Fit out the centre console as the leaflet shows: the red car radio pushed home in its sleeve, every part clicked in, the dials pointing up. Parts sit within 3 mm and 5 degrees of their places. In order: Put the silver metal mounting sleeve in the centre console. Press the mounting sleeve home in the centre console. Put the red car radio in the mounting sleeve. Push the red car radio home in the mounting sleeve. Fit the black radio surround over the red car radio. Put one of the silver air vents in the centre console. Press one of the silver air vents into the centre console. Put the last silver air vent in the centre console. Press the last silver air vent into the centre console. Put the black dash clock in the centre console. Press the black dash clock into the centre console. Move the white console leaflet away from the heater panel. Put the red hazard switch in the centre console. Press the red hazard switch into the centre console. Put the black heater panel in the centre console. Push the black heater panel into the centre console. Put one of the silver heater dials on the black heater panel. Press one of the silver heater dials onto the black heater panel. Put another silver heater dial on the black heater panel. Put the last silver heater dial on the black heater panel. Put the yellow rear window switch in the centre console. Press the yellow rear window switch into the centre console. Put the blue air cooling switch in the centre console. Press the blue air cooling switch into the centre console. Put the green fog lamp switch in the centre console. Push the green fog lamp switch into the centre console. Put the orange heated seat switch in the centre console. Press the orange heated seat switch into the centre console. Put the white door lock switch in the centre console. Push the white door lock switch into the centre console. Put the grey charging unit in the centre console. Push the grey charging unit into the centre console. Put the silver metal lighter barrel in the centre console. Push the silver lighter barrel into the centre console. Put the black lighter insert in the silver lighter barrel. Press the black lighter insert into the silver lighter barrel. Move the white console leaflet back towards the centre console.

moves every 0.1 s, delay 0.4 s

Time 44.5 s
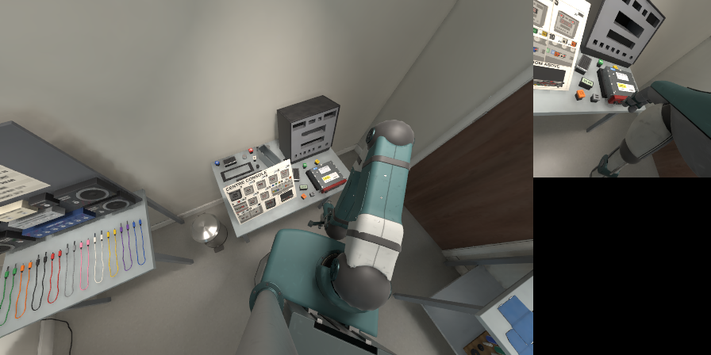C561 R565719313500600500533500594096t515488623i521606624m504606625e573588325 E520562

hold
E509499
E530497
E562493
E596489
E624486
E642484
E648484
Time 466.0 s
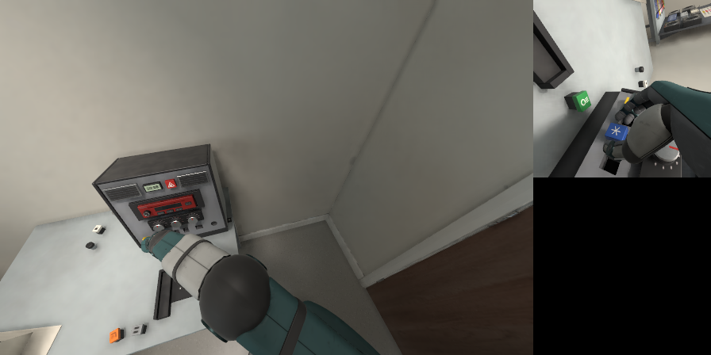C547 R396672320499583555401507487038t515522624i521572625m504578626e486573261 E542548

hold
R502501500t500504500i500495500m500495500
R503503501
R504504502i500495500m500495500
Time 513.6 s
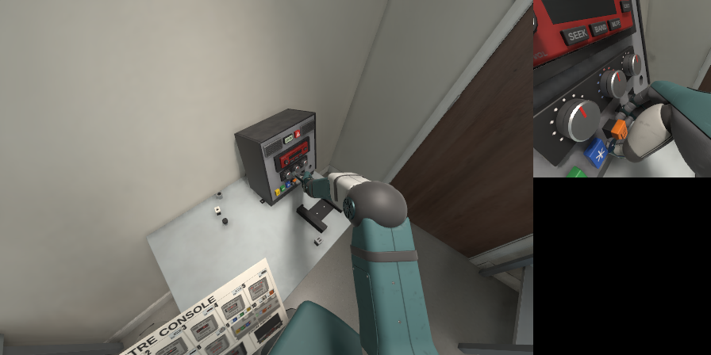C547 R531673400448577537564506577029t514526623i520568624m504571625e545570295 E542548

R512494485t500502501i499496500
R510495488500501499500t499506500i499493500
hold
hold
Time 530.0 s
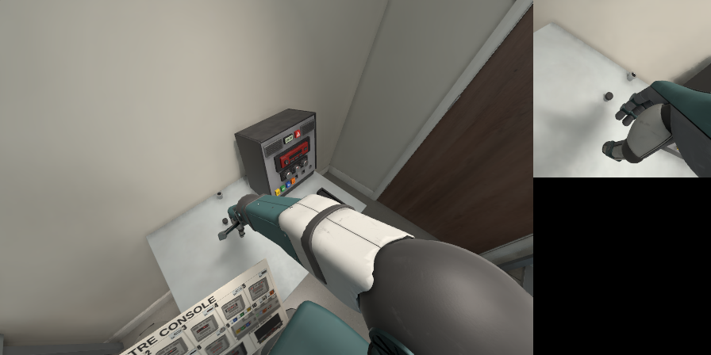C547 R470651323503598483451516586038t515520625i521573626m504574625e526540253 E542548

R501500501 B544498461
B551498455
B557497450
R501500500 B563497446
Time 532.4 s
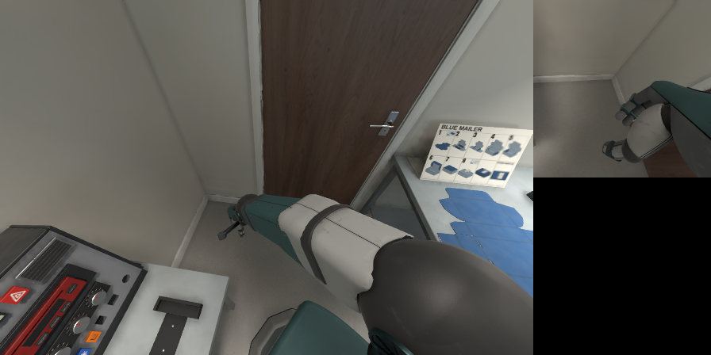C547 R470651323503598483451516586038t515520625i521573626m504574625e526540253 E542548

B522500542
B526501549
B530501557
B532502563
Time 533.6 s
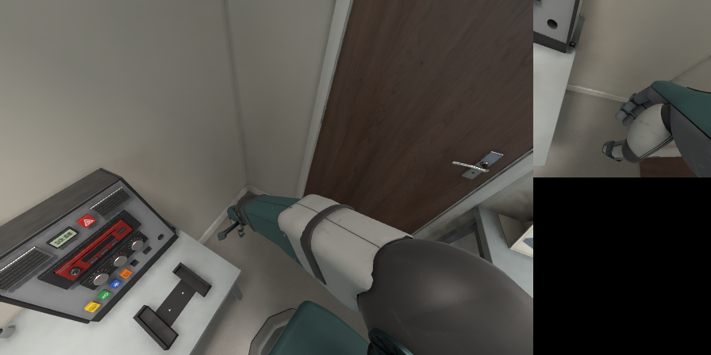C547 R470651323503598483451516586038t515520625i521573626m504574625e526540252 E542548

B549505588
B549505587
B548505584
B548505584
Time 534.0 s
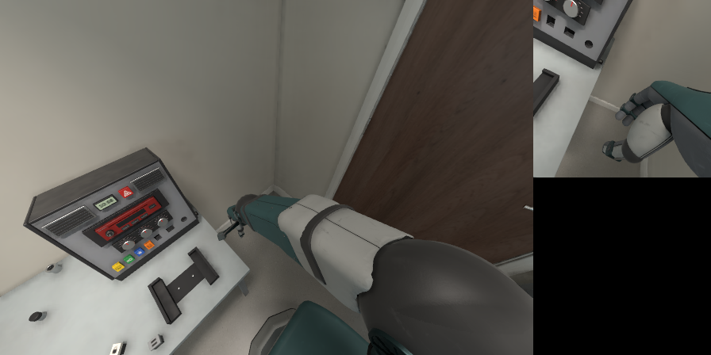C547 R470651323503598483451516586038t515520625i521573626m504574625e526540252 E542548

B547504581
B546504579
B543504577
B542504574
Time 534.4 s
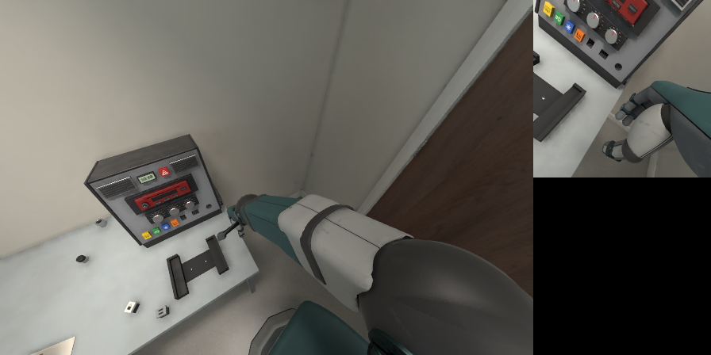C547 R470651323503598483451516586038t515520625i521573626m504574625e526540252 E542548

B539504568
B537503563
B534503558
R500500500 B532503554
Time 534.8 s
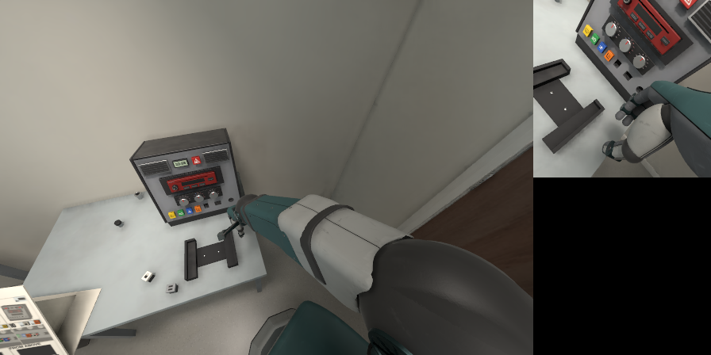C547 R470651323503598483451516586038t515520625i521573626m504574625e526540252 E542548

B528502549
B525502541
B521502535
B517502529
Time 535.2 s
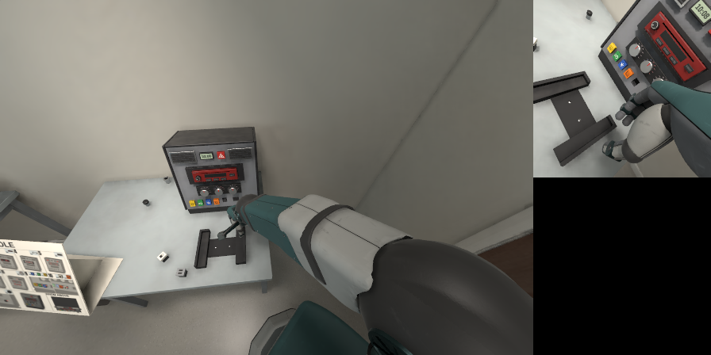C547 R470651323503598483451516586038t515520625i521573626m504574625e526540252 E542548

R500500500 B513502522
B509501516
R501500500 B505501509
hold
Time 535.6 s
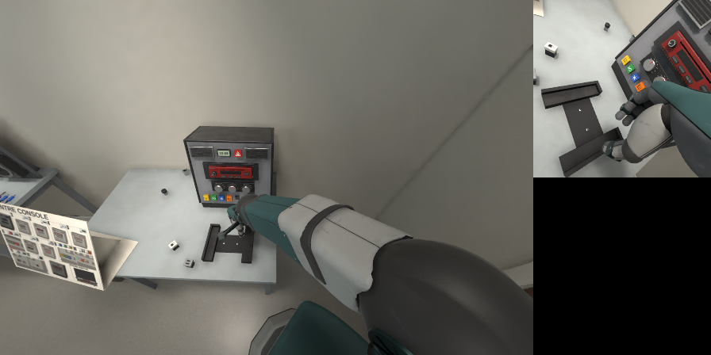C547 R470651323503598483451516586038t515520625i521573626m504574625e526540253 E542548

hold
hold
hold
hold
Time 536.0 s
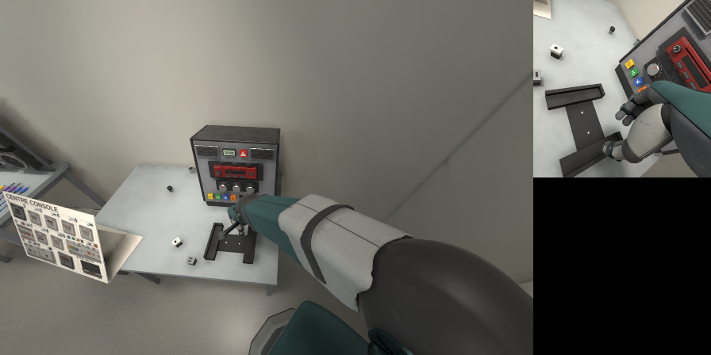C547 R470652323503598483451516586038t515520625i521573626m504574625e526540253 E542548

hold
hold
hold
B500500500 E501500
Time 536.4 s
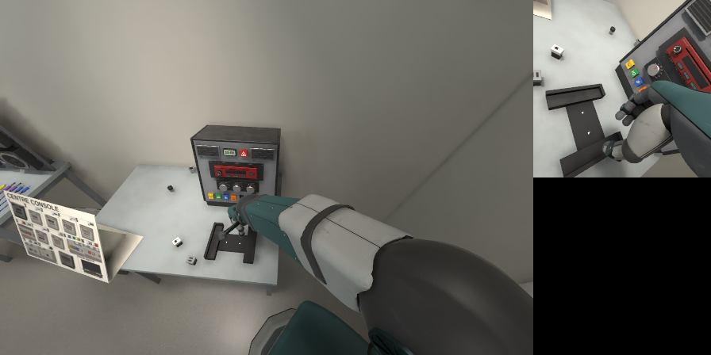C547 R470652323503598483451516586038t515520625i521573626m504574625e526540253 E542548

E514501
E541504
E573508
E594511
E594511
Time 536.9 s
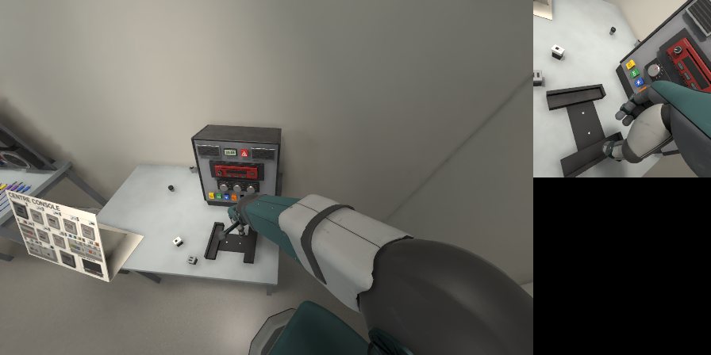C547 R470652323503598483452516586038t515520625i521573626m504574625e526540253 E542548

E572508
hold
hold
hold
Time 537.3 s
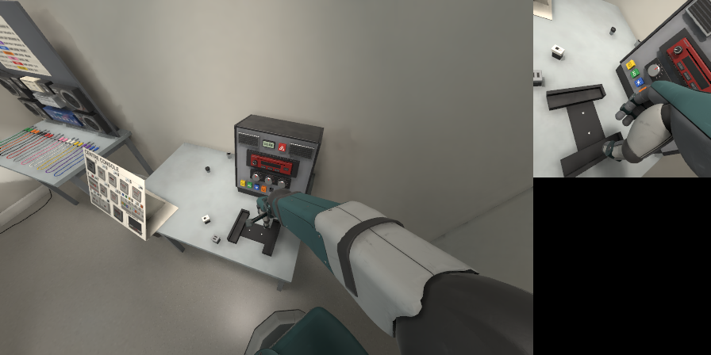C549 R498651327498598483478516596038t515520625i521573626m504574625e532540244 E559550

hold
hold
hold
hold
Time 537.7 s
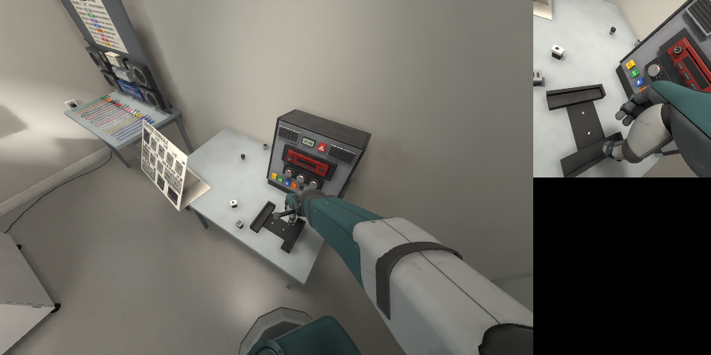C550 R517651325494598484497516599038t515520625i521573626m504574625e534539237 E570551

R484506518501497500500
R468511536503494500500
R460516543504493500500
R458516540504493501500
R454516536504493501500
R452518533504493501500
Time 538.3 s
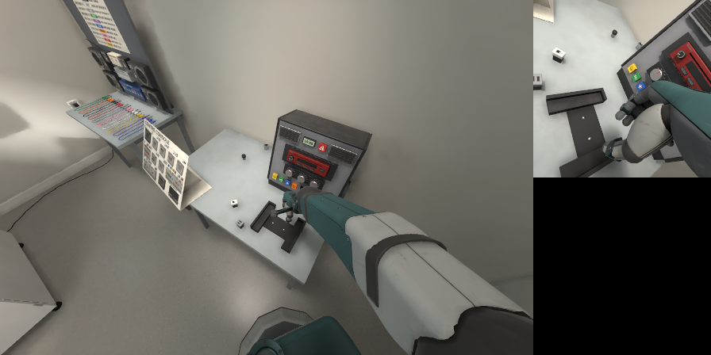C550 R513652330495599484495515599038t515520625i521573626m504574625e533541240 E570551

R450520531505493501500
R450521528505493501500
R449523524505493501500
R449524520504493501500
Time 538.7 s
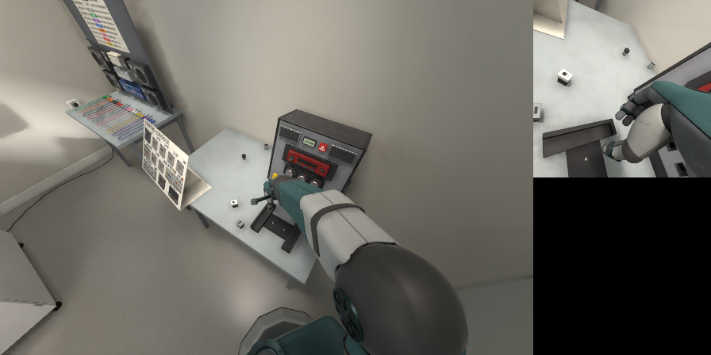C550 R495659347496599488484511598038t515520625i521573626m504574625e525551254 E570551

R454521514504494501500
R461517508504495502500
R470513504503496502500
R477511502502497501500
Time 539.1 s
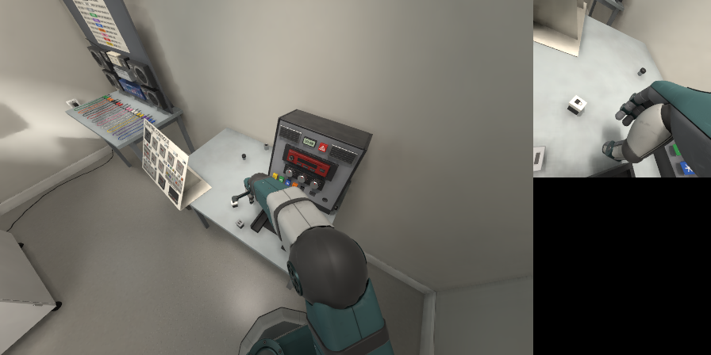C550 R474668358496600493474506596038t515520625i521573626m504574625e516565264 E570551

R485508502
R490505501501499501500
R493502500501499500500
R495502499501499500500
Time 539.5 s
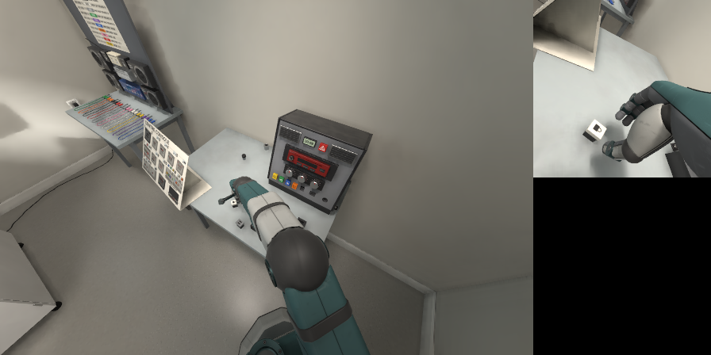C550 R460675362494600496467502594038t515520625i521573626m504574625e508576269 E570551

hold
hold
hold
R501505500
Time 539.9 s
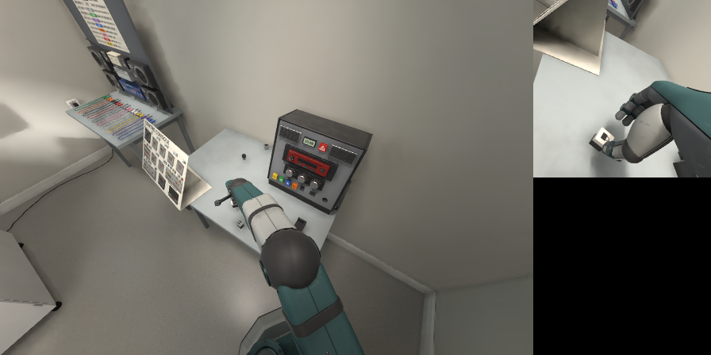C550 R456677362494600497465500594038t515520625i521573626m504574625e505580270 E570551

R501510500
R500513500
R500512500
R500513499
R501512499
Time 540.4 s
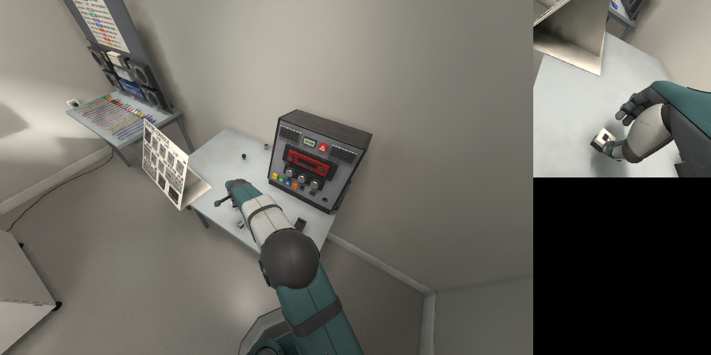C550 R455678362494600498465500594038t515520625i521573626m504574625e505580270 E570551

R500509500
R500506500
R500504500
R500502500
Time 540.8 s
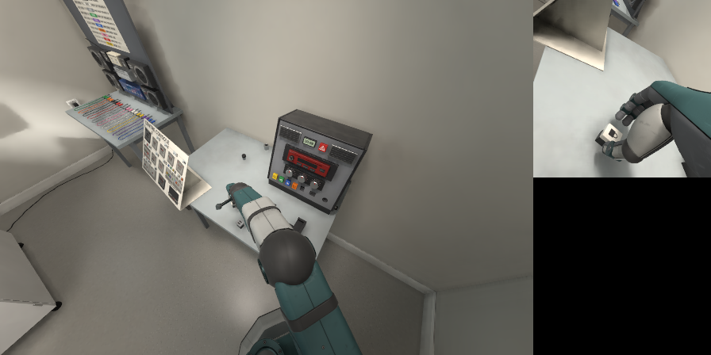C550 R455684362494600498465500594038t515520625i521573626m504574625e504583271 E570551

R500501500
R500501499
hold
hold
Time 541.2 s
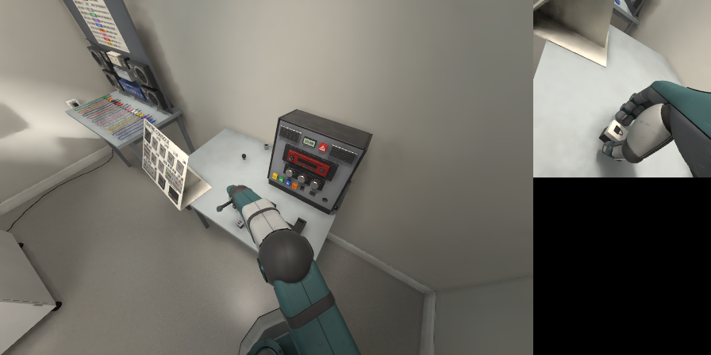C550 R455687362494600498465500594038t515520625i521573626m504574625e504585272 E570551

hold
R500500500t500513500i500488500m500488500
hold
Rt500509500i500491500m500491500
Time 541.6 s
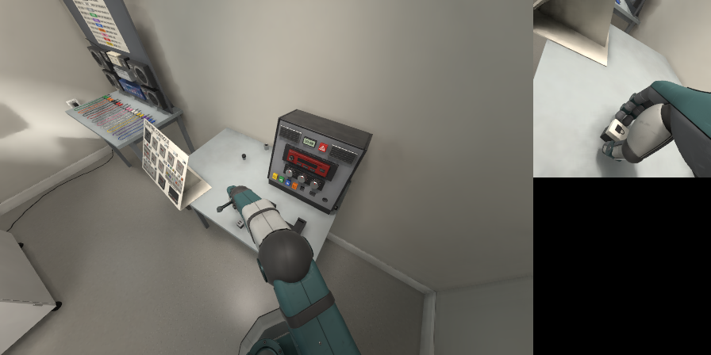C550 R455687362494600498465500594038t515520625i521573626m504574625e504586272 E570551

Rt500506498i500496499m500499499
Rt501513496i500492497m500498498
Rt502521492i500488495m500495497
R500497500t502520493i499487495m500494497
R500491500t502520493i499486495m500492497
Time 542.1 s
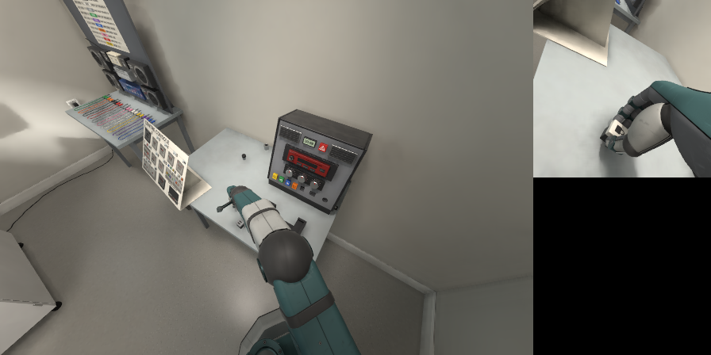C550 R455687362494600498465500594021t515529625i521565626m504564626e504586272 E570551

R500484500
R501479500m500493498
R500476500
R500474500
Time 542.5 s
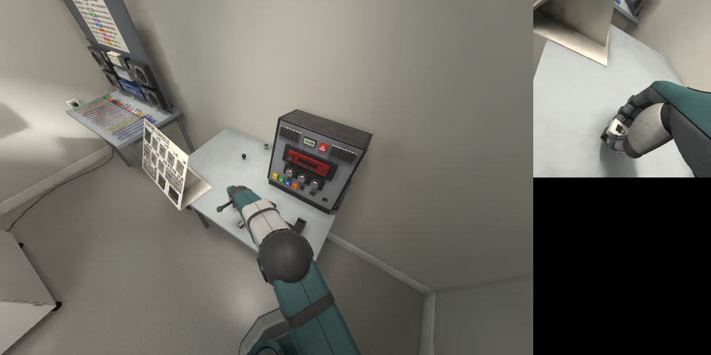C550 R455687362494600498465500594019t515531624i521564625m504565625e504586272 E570551

R499479500
R500489500
hold
hold
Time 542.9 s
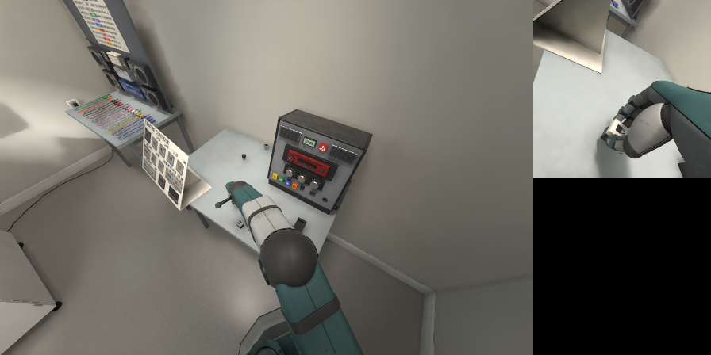C550 R455679362494600498465500594018t515531624i521564625m504565625e505581270 E570551

hold
R523499505504494494500
R546498510509488489500
R556499511513486486500
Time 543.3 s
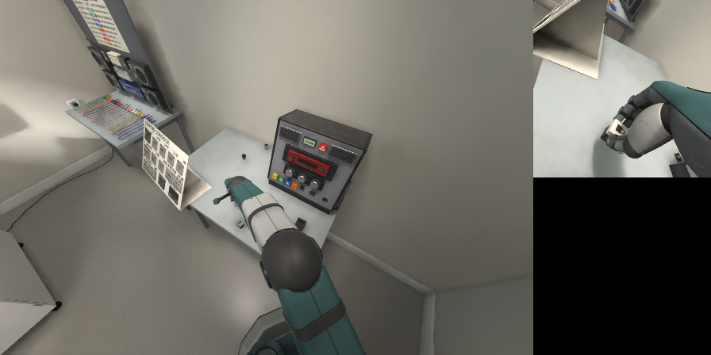C550 R455674362494600498465500594018t515531624i521564625m504565625e506578269 E570551

R555501509515486486500
R554501507516487485500
R553499504518488485500
R548496500519489485500
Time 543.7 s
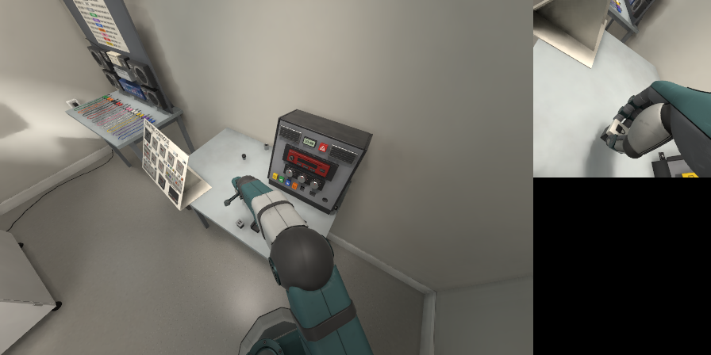C550 R468673365504600506455496589018t515531624i521564625m504565625e509575269 E570551

R542495495520489484500
R537494491521490484500
R534493488521491483500
R533496486520492481500
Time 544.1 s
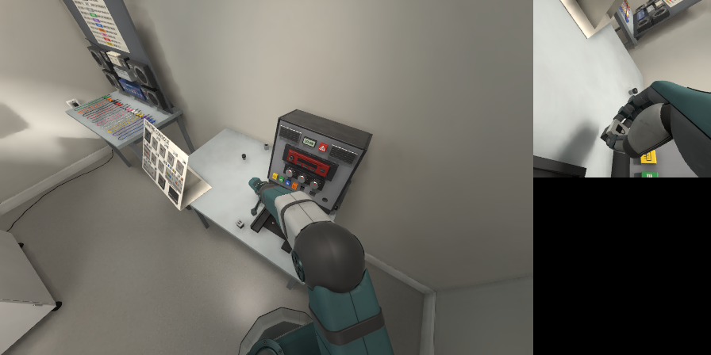C550 R490673369521592533437487576018t515531624i521564625m504565625e518569268 E570551

R535499485518493480500
R539503485516495479500
R541504487514497479500
R536505491511499482500
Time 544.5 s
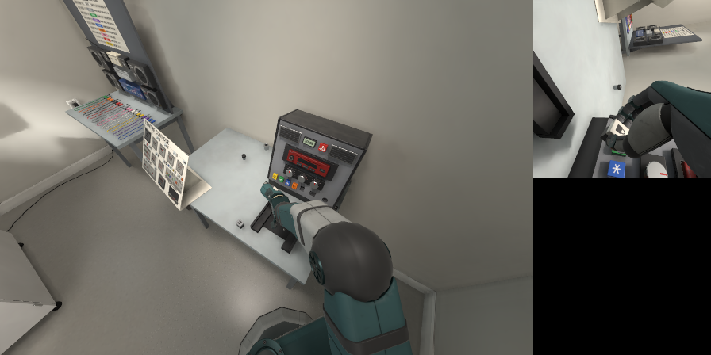C550 R505669366534570563423483561018t515531624i521564625m504565625e523564266 E570551

R528505495507500486500
R521505500504501490500
R516504504502501494500
R510503507501501497500
